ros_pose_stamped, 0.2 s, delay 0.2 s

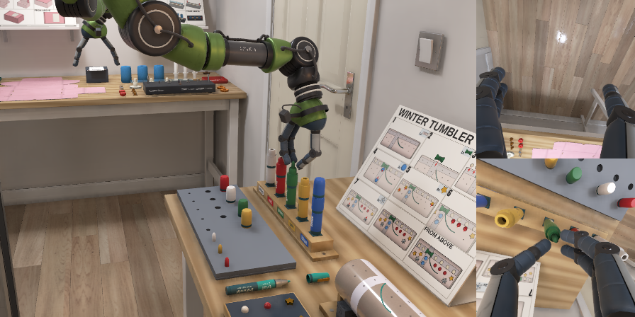R 596 -211 135, -14 13 -98, -36 92 17, 12, tips 0 -15 145, 12 15 147, -12 14 147. L 253 741 238, 0 0 -100, -100 0 0, 126, tips 0 75 145, 12 -74 147, -12 -74 147. Base. Camera 72 -1178 519, 34 88 -33, 93 -36 2
right_pose: {position: {x: 0.5960, y: -0.2113, z: 0.1354}, orientation: {x: 0.190, y: -0.977, z: -0.077, w: 0.057}}
right_gripper: {position: 0.0119}
right_thumb: {thumb_x: 0.0000, thumb_y: -0.0149, thumb_z: 0.1451}
right_index: {index_x: 0.0115, index_y: 0.0145, index_z: 0.1471}
right_middle: {middle_x: -0.0115, middle_y: 0.0138, middle_z: 0.1466}
left_pose: {position: {x: 0.2533, y: 0.7410, z: 0.2381}, orientation: {x: 0.707, y: -0.707, z: 0.000, w: 0.002}}
left_gripper: {position: 0.1261}
left_thumb: {thumb_x: 0.0000, thumb_y: 0.0752, thumb_z: 0.1454}
left_index: {index_x: 0.0115, index_y: -0.0741, index_z: 0.1465}
left_middle: {middle_x: -0.0115, middle_y: -0.0741, middle_z: 0.1465}
base: {forward: 0.0000, left: 0.0000, turn_left: 0.000}

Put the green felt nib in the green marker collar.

right_pose: {position: {x: 0.5961, y: -0.2114, z: 0.1371}, orientation: {x: 0.190, y: -0.977, z: -0.077, w: 0.057}}
right_gripper: {position: 0.0018}
right_thumb: {thumb_x: 0.0000, thumb_y: -0.0099, thumb_z: 0.1451}
right_index: {index_x: 0.0115, index_y: 0.0076, index_z: 0.1463}
right_middle: {middle_x: -0.0115, middle_y: 0.0075, middle_z: 0.1467}
left_pose: {position: {x: 0.2534, y: 0.7410, z: 0.2381}, orientation: {x: 0.707, y: -0.707, z: 0.000, w: 0.002}}
base: {forward: 0.0002, left: 0.0001, turn_left: 0.000}
